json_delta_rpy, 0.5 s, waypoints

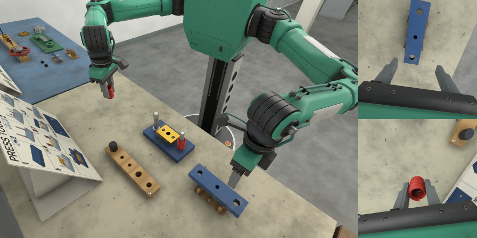R 663 -116 164, 0 -1 -100, 91 40 0, 31. L 665 438 179, 1 0 -100, -100 10 -1, 80. Camera 997 453 631, -59 -41 -70, -61 79 6

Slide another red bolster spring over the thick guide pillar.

{"right": {"position": {"x": -71.5, "y": 175.7, "z": -10.0}, "rotation": {"roll": 0.4, "pitch": -0.2, "yaw": -29.1}, "grip": 0.19}, "left": {"position": {"x": 0.2, "y": 0.4, "z": -0.3}}}
